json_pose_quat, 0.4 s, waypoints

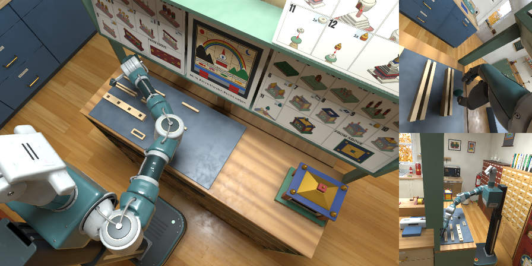R 587 333 56, 23 2 -97, 36 93 11, 38, tips 15 20 124, 24 73 126, 7 73 125, -10 40 66, -22 39 59. Base. Camera 183 -367 1027, 30 26 -92, 57 -82 -5
{"arm": {"position": [0.587, 0.333, 0.056], "rotation": [0.109, 0.186, 0.976, 0.033], "gripper": 0.038, "thumb": [0.015, 0.020, 0.124], "index": [0.024, 0.073, 0.126], "middle": [0.007, 0.073, 0.125], "ring": [-0.010, 0.040, 0.066], "little": [-0.022, 0.039, 0.059]}, "base": [0.000, 0.000, 0.000]}

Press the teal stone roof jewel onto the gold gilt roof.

{"arm": {"position": [0.587, 0.331, 0.055], "rotation": [0.109, 0.187, 0.976, 0.035], "little": [-0.021, 0.039, 0.059]}}
